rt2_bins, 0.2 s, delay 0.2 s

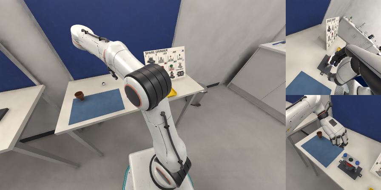R 602 151 205, 0 1 -100, 15 -99 -1, 37, tips 22 39 176, 33 97 178, 9 98 177, -14 57 93, -30 56 84. Camera 20 137 592, 68 -17 -72, -25 -97 0

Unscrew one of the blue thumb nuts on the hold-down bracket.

0 127 107 123 129 128 104 198 129 135 126 128 125 126 128 126 126 128 129 125 128 129 125
